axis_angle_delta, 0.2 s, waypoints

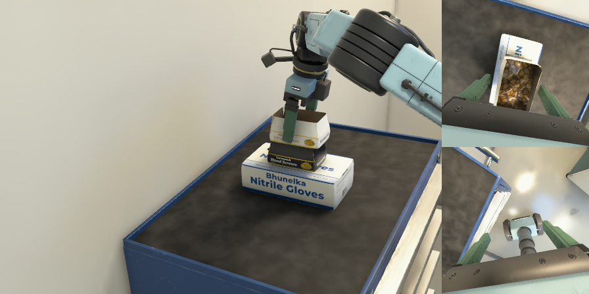R 454 15 155, 0 0 -100, 0 -100 0, 110. L 509 441 149, 12 12 -98, 71 -71 0, 100. Camera -483 836 622, 88 -20 -43, -25 -97 -6

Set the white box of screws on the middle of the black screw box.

right position: 0.0 0.0 0.0
left position: -0.3 -0.3 2.6; gripper: 10.1
